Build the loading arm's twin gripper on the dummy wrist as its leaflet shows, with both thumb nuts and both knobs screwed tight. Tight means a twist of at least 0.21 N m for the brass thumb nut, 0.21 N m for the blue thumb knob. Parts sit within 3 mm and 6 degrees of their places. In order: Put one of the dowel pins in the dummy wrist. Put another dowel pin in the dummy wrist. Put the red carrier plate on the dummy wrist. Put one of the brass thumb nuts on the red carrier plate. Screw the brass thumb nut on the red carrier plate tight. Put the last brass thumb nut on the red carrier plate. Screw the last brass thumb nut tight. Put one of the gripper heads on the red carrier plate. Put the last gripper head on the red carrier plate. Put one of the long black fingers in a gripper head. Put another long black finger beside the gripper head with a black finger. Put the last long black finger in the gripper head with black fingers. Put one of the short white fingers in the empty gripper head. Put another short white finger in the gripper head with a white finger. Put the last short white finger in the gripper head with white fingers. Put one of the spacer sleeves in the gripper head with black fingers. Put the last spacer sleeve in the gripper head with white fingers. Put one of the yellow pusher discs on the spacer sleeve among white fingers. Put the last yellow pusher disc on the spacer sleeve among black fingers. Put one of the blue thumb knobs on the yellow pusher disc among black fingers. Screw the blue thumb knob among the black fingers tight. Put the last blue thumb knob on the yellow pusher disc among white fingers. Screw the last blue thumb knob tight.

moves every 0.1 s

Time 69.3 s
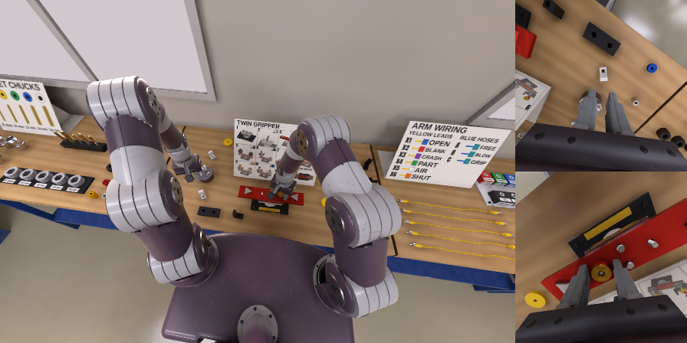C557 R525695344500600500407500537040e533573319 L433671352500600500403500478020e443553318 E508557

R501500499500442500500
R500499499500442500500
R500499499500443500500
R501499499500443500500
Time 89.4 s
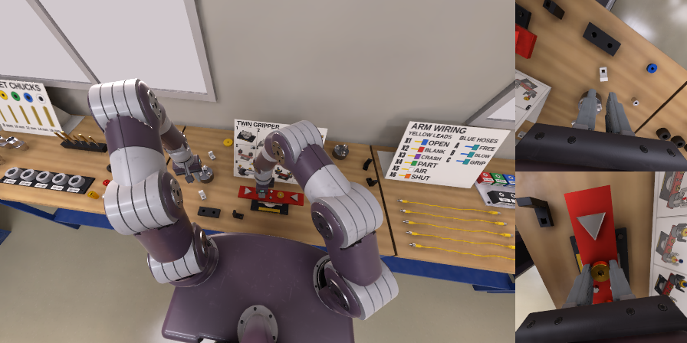C557 R504695347500600500521500598029e520577317 L433672352500600500403500478020e443554318 E508557

R498499499500548501500
R498499499500539501500
R499498499500524500500
hold
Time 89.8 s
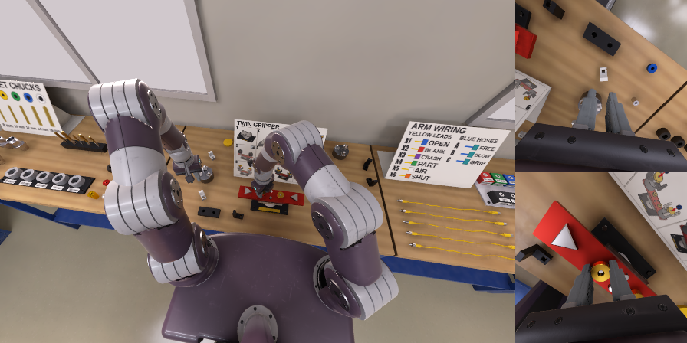C557 R504695347500600500570500571029e520576317 L433672352500600500403500478020e443554318 E508557

hold
hold
R500499499500500500500
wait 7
R501499499500500500515
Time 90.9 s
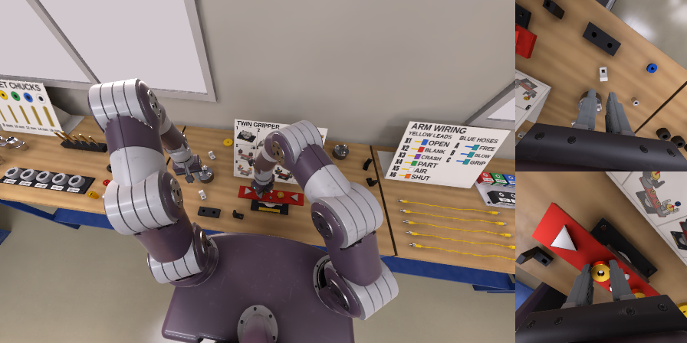C557 R505695347500600500572500570029e520576317 L433672352500600500403500478020e443554318 E508557

R501499499500500500511
hold
hold
R501499499500496500500
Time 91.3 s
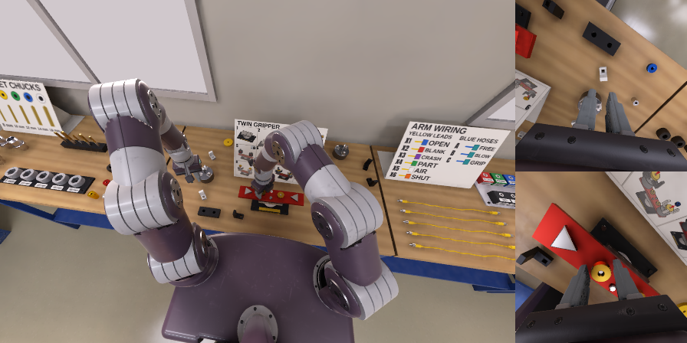C557 R505695347500600500572500570040e520576317 L433672352500600500403500477020e443554318 E508557

R500499499501482501500
R499499499501467501500
R499499499500455500500
R500499499500448500500
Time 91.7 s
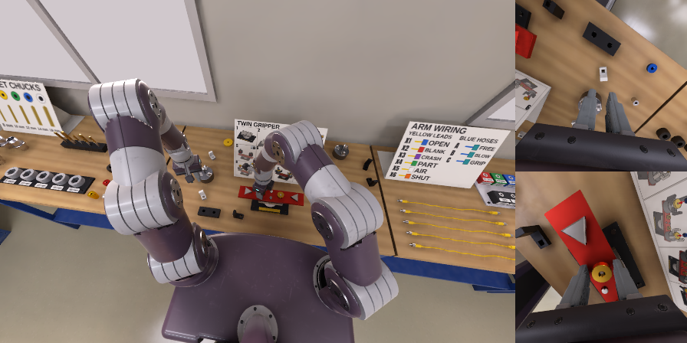C557 R504695347500600500535500594040e520576317 L433672352500600500403500478020e443554318 E508557

R501499499500446500500
R501499499500445500500
R501499499500445500500
R501499499500446500500
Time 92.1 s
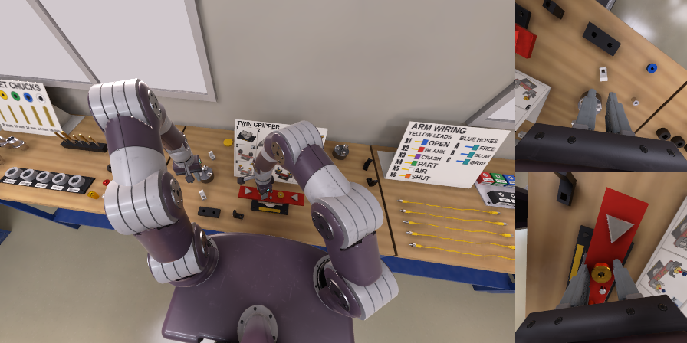C557 R504695347500600500455500589040e520576317 L433672352500600500403500478020e443554318 E508557

R500499499500446500500
R500499499500445501500
R501499499500445501500
R501499500500445500500
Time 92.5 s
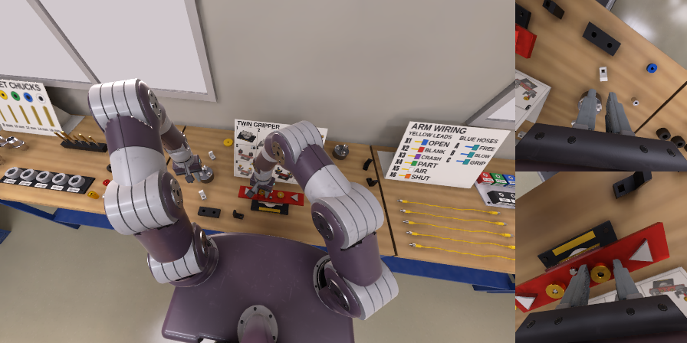C557 R504695347499600500404500528040e520576317 L433672352500600500403500478020e443554318 E508557

R501499500501446500500
R501499499501446500500
R501499498500446500500
R501499498500446500500
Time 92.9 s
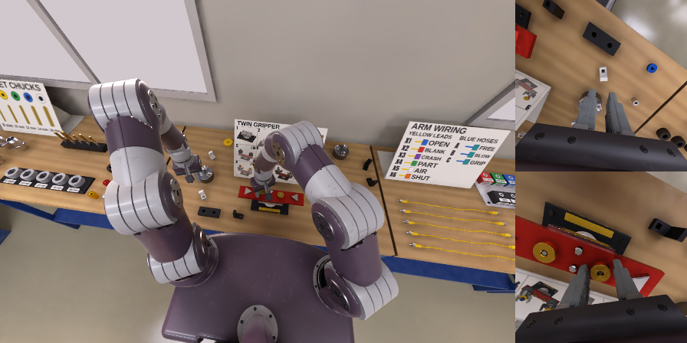C557 R504695347500600500413500450040e520576316 L433672352500600500403500478020e443554318 E508557

R501500499500445500500
R501500499500445500500
R501499499501446500500
R501499499501445500500
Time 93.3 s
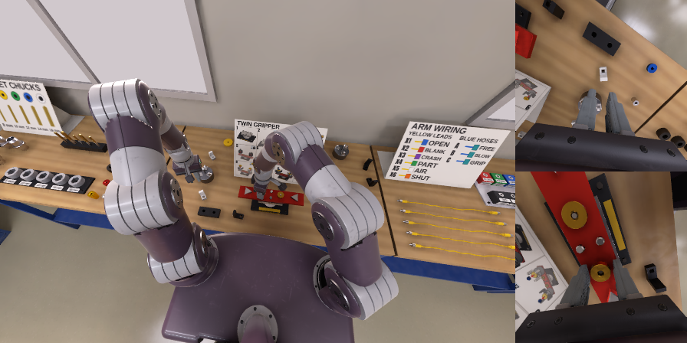C557 R504695347499600500477500403040e520577316 L433672352500600500403500478020e443554318 E508557

R500499499500445500500
R500499499500446500500
R501499499501445500500
R501499498501445500500
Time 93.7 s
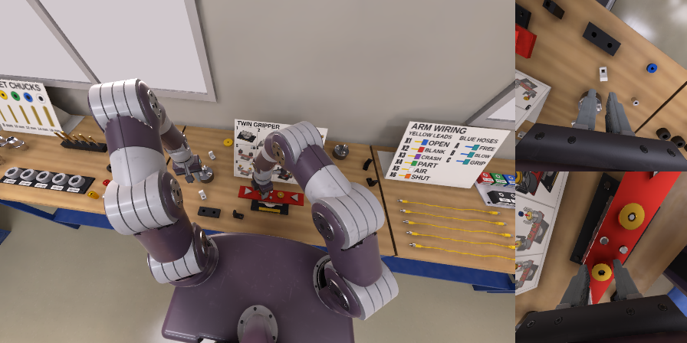C557 R504695347500600500556500417040e520577316 L433672352500600500403500478020e443554318 E508557

R501499498500446500500
R501499499500447500500
R501499499500454500500
R501499499500463500460
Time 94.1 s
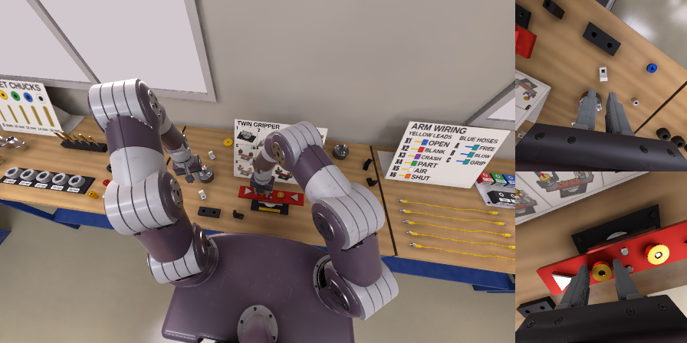C557 R504695347500600500598500479040e520577316 L433672352500600500403500478020e443554318 E508557

R501499499500479500500
R499499500501493501500
hold
hold
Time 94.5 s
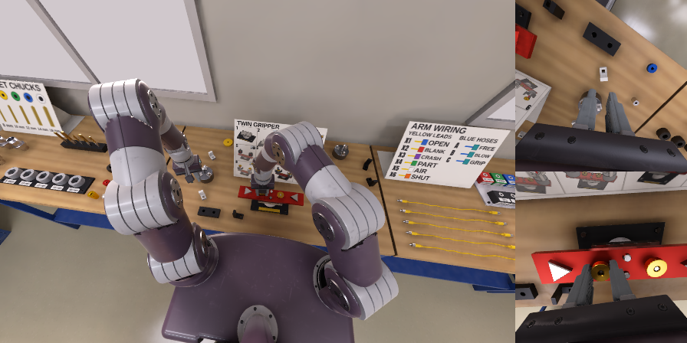C557 R504695347500600500600500499029e520577316 L433672352500600500403500478020e443554318 E508557

hold
R499500500500517501500
R499500500500534500500
R500500500500545500500
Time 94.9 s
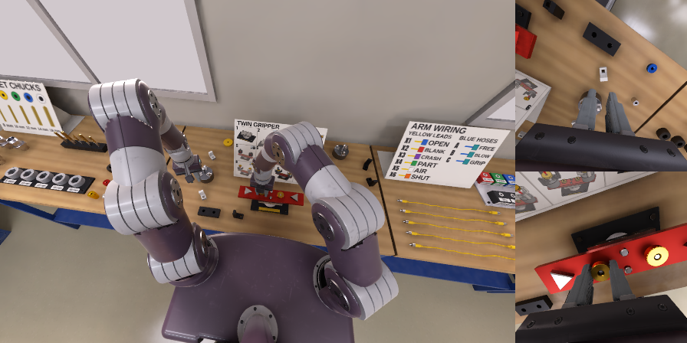C557 R504695347500600500595500468029e520577317 L433672352500600500403500478020e443554318 E508557

R500500500501552501500
R500500500501556500500
R500500500500557500500
R500500499500556501500
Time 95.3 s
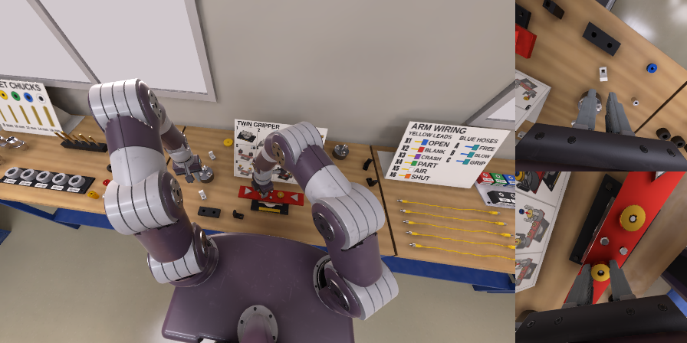C557 R504695347500600500542500409029e520577316 L433672352500600500403500478020e443554318 E508557

R501500499500555500500
R501500499500556500500
R501500499500554500500
R501500498500555500500
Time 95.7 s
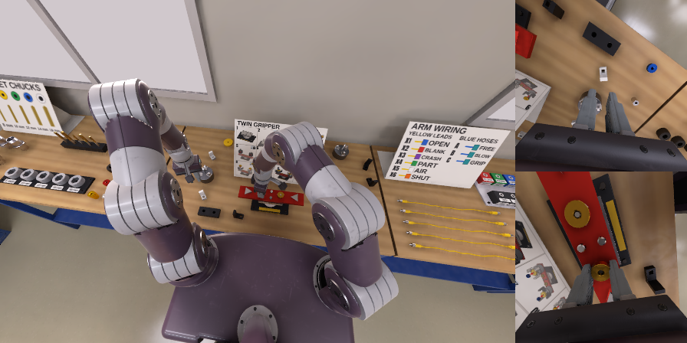C557 R504695347500600500461500408029e520577316 L433672352500600500403500478020e443554318 E508557

R501500498500554500500
R501500498500555500500
R501500497500555500500
R501500497500554500500
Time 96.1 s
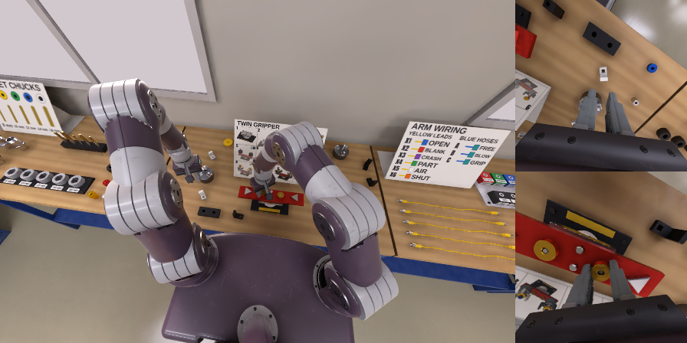C557 R504695347500600500406500465029e520577316 L433672352500600500403500478020e443554318 E508557

R501500497500554500500
R501500497500555500500
R500500497500555500500
R500500497500555500500
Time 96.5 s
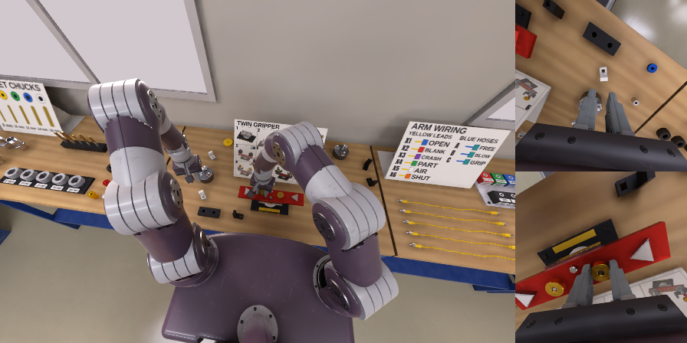C557 R504695347500600500411500546029e520577316 L433672351500600500403500478020e443554318 E508557

R500500497500554500500
R500500497500554501500
R499500497500555501500
R499500497500554500500
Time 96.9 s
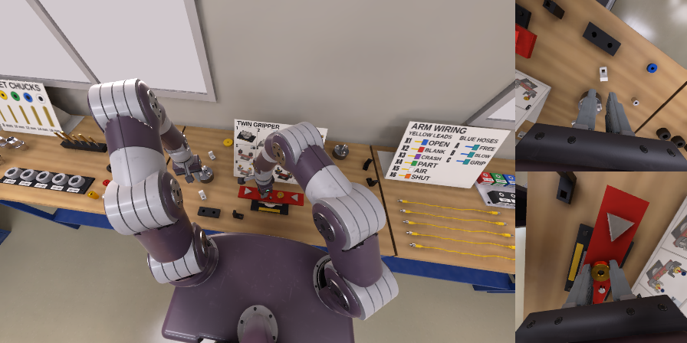C557 R504695347500600500472500596029e520577316 L433672352500600500403500478020e443554318 E508557

R499500497500554501500
R499500498500554501500
R499500498500553500500
R498500498500547500500
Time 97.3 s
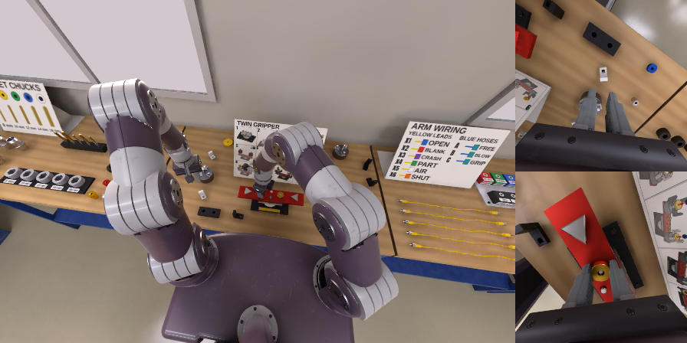C557 R504695347500600500550500587029e520577316 L433672352500600500403500478020e443554318 E508557

R498500499500539501500
R498500499500523501500
hold
hold
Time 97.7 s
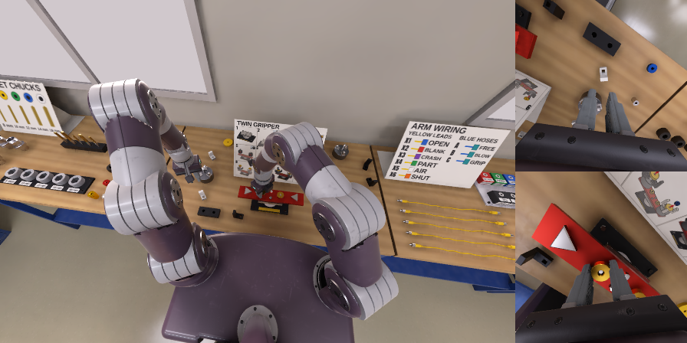C557 R504695347500600500572500569029e520577316 L433672352500600500403500478020e443554318 E508557

hold
R500499499500500500500
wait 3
R501499499500500500500
hold
